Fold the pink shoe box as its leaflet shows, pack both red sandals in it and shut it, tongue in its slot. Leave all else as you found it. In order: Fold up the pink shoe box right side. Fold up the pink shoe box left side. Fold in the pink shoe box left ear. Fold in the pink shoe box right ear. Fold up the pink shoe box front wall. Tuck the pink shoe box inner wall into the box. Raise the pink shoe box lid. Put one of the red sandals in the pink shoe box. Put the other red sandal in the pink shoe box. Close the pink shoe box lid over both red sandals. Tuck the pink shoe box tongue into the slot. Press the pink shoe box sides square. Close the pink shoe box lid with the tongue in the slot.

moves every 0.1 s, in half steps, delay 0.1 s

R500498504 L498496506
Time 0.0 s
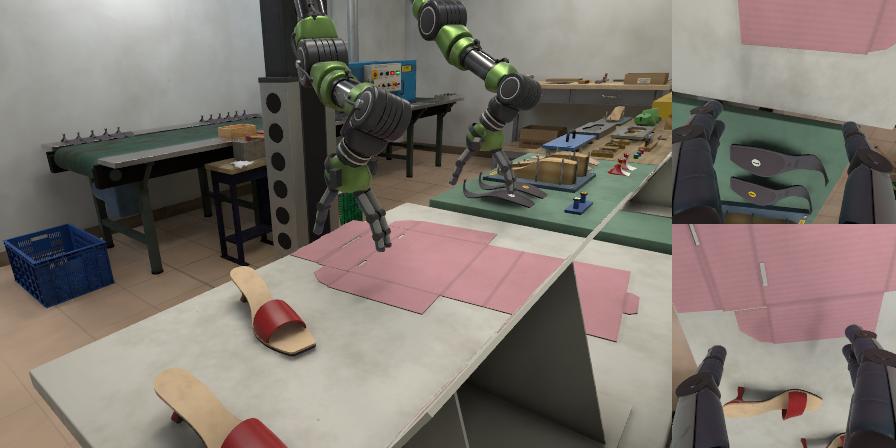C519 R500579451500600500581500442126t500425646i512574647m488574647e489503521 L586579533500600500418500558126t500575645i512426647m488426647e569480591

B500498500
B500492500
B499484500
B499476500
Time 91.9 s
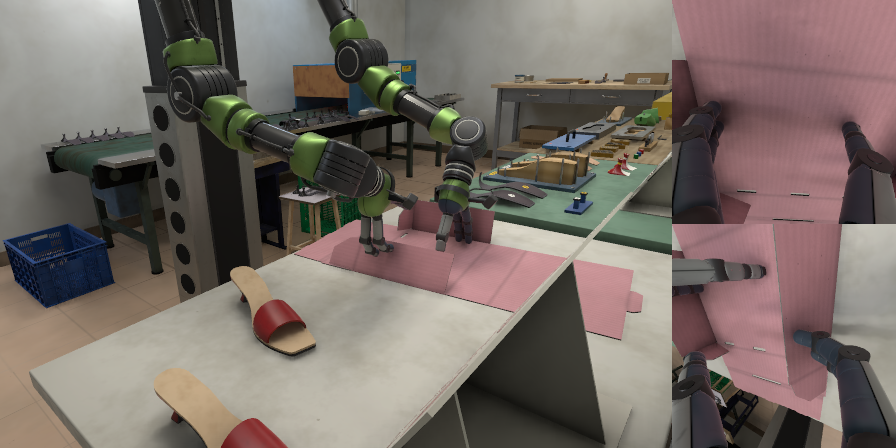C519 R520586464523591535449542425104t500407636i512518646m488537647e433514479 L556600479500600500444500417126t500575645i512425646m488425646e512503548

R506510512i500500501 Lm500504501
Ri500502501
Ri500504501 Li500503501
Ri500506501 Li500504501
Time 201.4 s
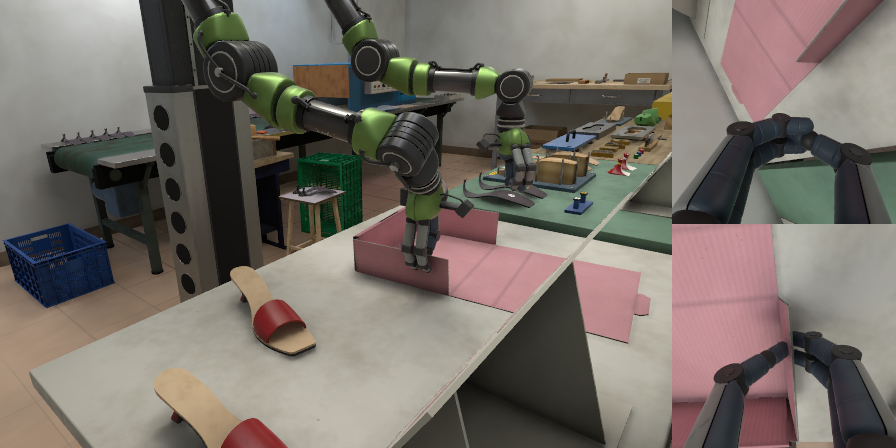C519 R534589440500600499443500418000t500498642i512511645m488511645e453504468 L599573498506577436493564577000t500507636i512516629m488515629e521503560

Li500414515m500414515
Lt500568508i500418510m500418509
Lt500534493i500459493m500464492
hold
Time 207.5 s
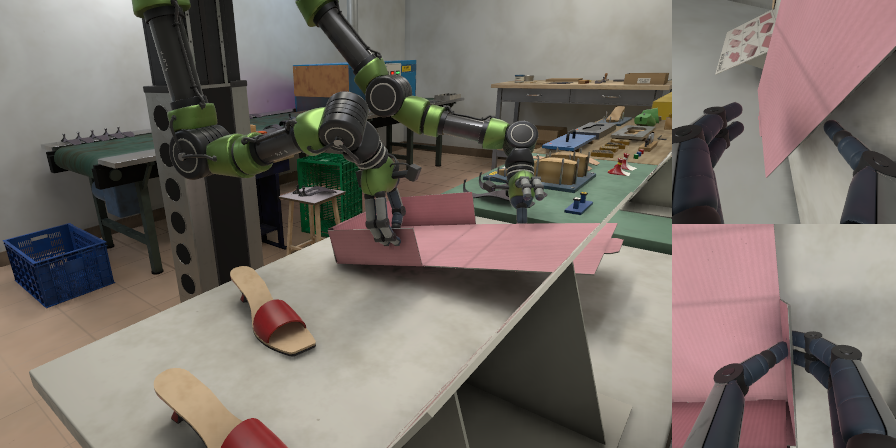C519 R521580449519597487443500418000t500498642i512511645m488510645e427543484 L594582475480523405505597522089t500554645i512447647m488447647e530524559

R504512496506500508500 L496500492496502500500
R504512496506500508500
R504510498504500506500 L496498502
R504508498504500506500
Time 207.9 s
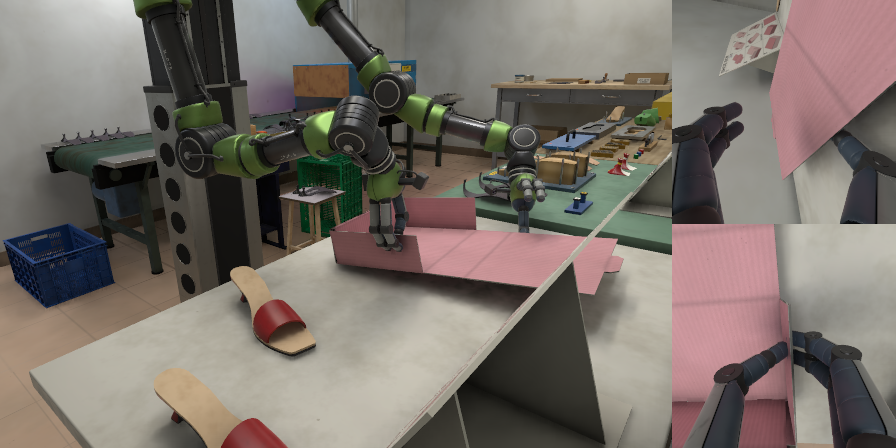C519 R522583448514599490443500418000t500498642i512511645m488510645e430542483 L594583474479521405505598521089t500554645i512447647m488447647e532523558

R502508498504500504500
hold
hold
hold
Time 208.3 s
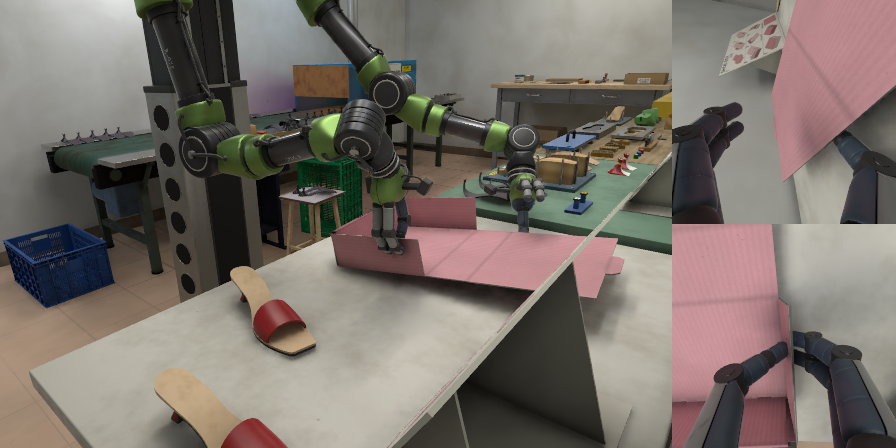C519 R523584448512599492443500418000t500498642i512511645m488511645e432542481 L594583474479521405505598521090t500554645i512447647m488447647e531523558

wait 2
R498498502500500502500
hold
R498498502
hold
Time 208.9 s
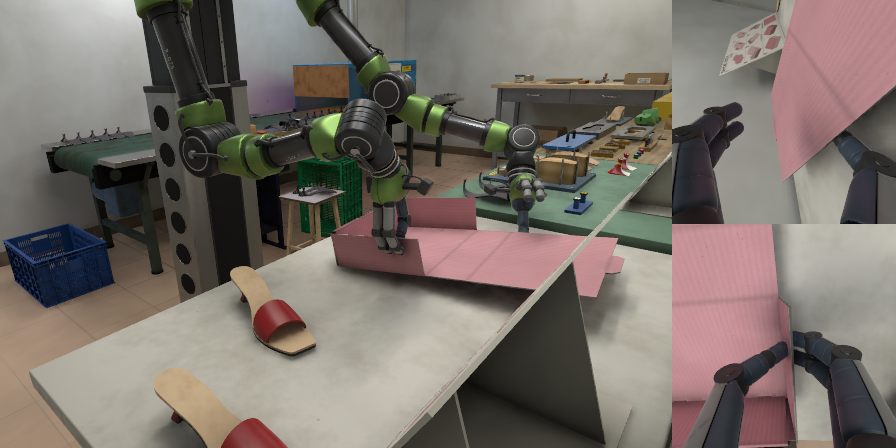C519 R523584448511599492443500418000t500498642i512511645m488511645e433542481 L594583474479521405505598521090t500554645i512447647m488447647e531523558

hold
L492496500494500502500
L486494500488502504500t500500501
L482494500482502504500
L482494500482502504500
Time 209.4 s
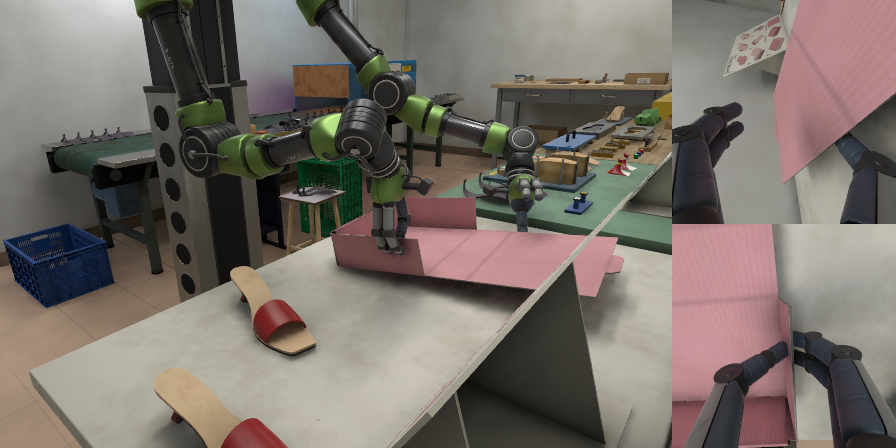C519 R523584448511599492443500418000t500498642i512511645m488511645e433542481 L593582474478517404504599517090t500555646i512447647m488447647e531523558

L482496498480502504500
L484494498482502504500
hold
L492496500494500502500
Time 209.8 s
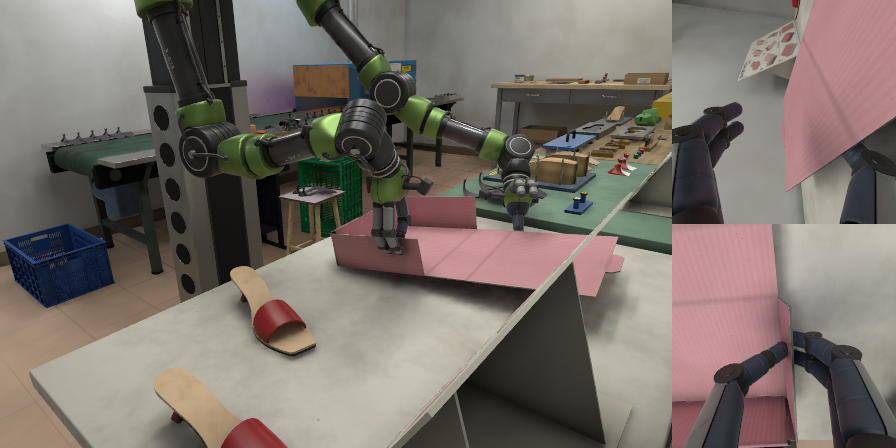C519 R523584448511599492443500418000t500498642i512511645m488511645e433542481 L591581474476505403501600505090t500555646i512447647m488447647e532522559

Lt500499499
hold
hold
hold
Rt500510495i500487495m500488495
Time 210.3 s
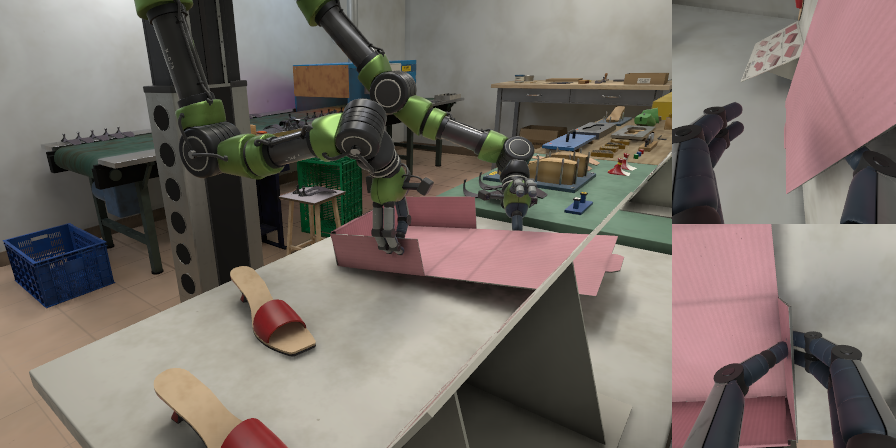C519 R523584448511599492443500418000t500498642i512511645m488511645e433542481 L590581474477504403501600504090t500554645i512447647m488447647e532522559

Rt500501500i500499500m500499500
Rt500498500i500501500m500501500
Rt500497500i500502500m500502500
Rt500496500i500503499m500503499
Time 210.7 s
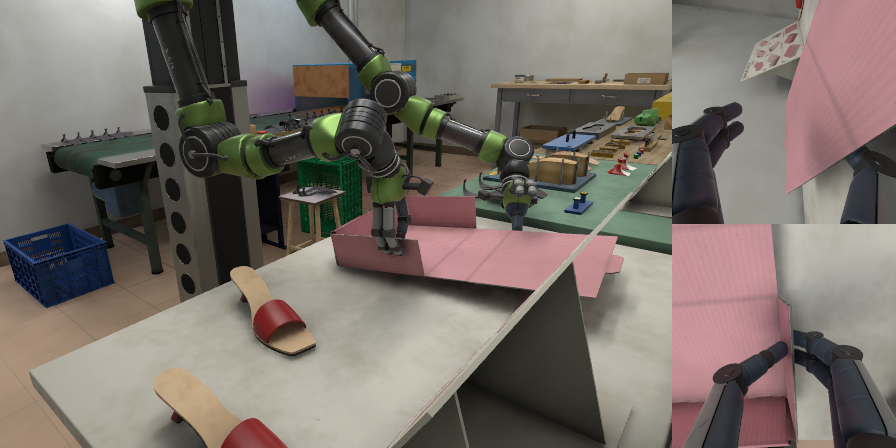C519 R523584448511599492443500418001t500496643i512513646m488513646e433542481 L590581474477504403501600504090t500554645i512447647m488447647e532522559

Rt500490501i500506500m500506500
Rt500488502
Rt500490502i500503501m500503501
Ri500500501
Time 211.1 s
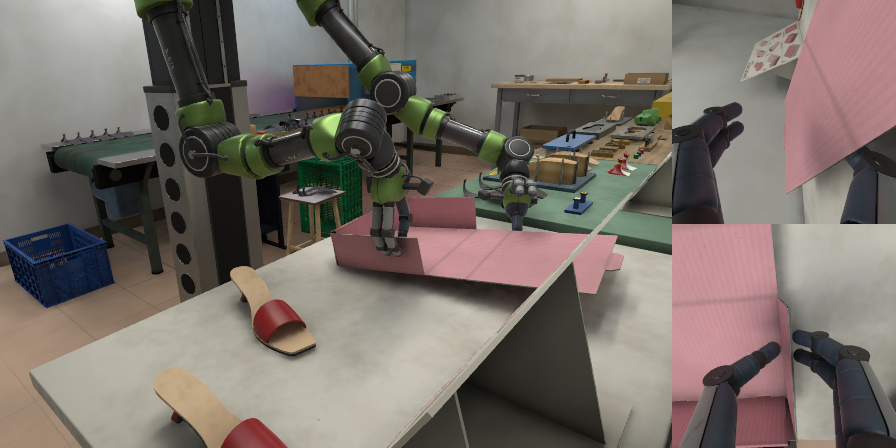C519 R523584448511599492443500418017t500484644i512518646m488518646e433542481 L590581474477504403501600504090t500554645i512447647m488447647e532522559

Rt500497501
Lt500500501
hold
R496482502
R492454504500502500500
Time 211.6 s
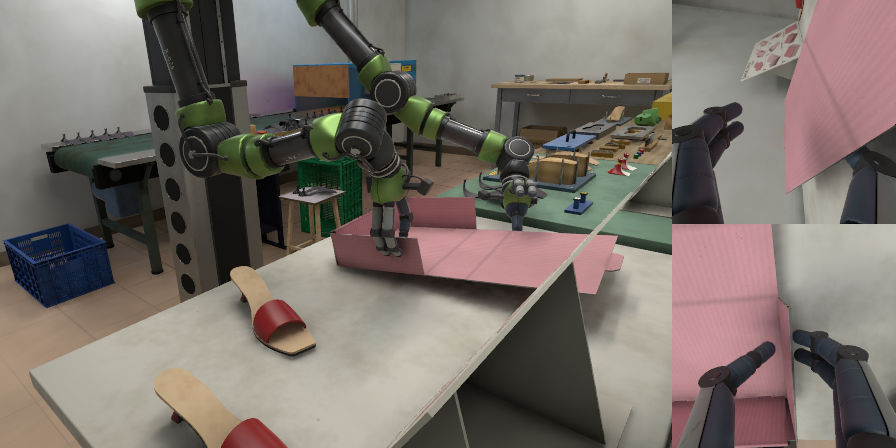C519 R523584448511599492443500418019t500482645i512518647m488518646e433542481 L590581474477504403501600504090t500555646i512447647m488447647e532522559

R492432514498502500500
R492430530494504498500
R500448552492504498500
R508470570488504496500
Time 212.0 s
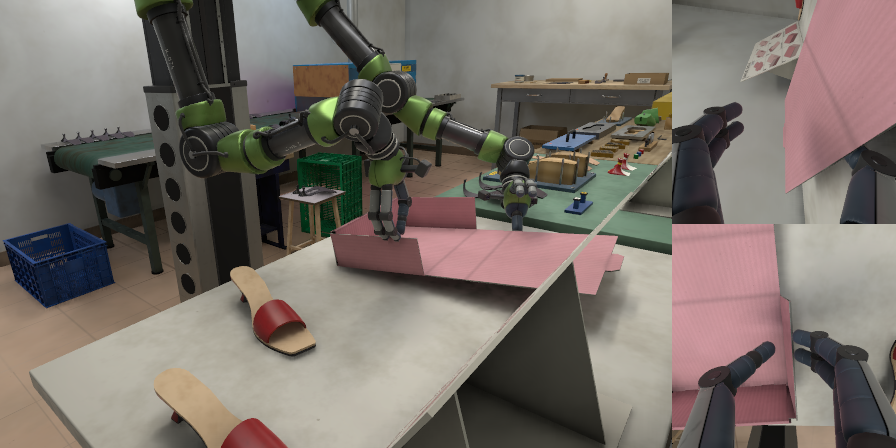C519 R522575450511599491442499418019t500482645i512518647m488518646e432542482 L590581474477504403501600504090t500555646i512447647m488447647e532522559

R516488582486504496500 Lt500499500
R520500586484504496500 Lt500499499
R522510586484504494500
R522520584484504494500
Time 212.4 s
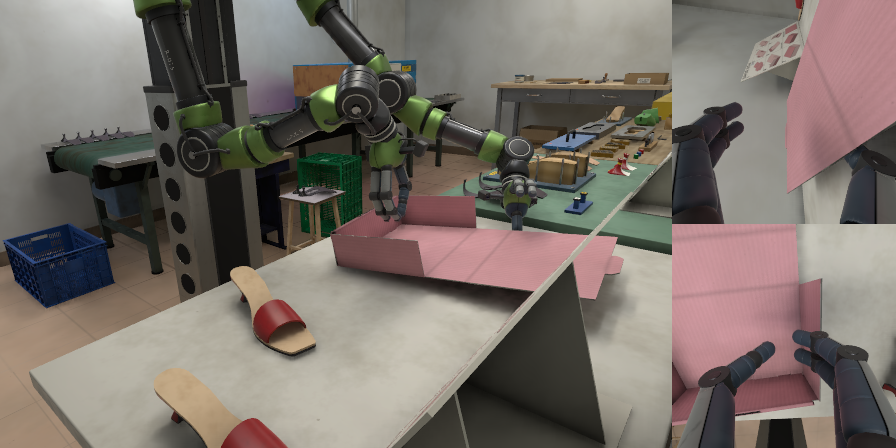C519 R524571462513598483440493420019t500482645i512518647m488518646e429543487 L590581474477504403501600504090t500554646i512447647m488447647e532522559

R520530582484504492500
R518538578484504492500
R514548572486502494500
R510554566486502494500
